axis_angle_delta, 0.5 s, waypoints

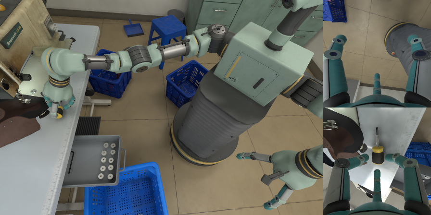R 719 -491 152, 40 -15 -90, -26 93 -27, 45, tips 0 -30 146, 26 15 146, -26 15 146. L 420 222 250, 0 0 -100, 0 -100 0, 142, tips 0 82 147, 71 -41 147, -71 -41 147. Camera 718 2 734, -44 -29 -85, -67 74 10

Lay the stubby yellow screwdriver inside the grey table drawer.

right position: 1.1 -0.5 -2.3; thumb: 0.0 0.0 0.0; index: -0.1 0.0 0.0; middle: 0.0 0.0 0.0
left rotation: -0.51 -0.75 -0.43 0.1
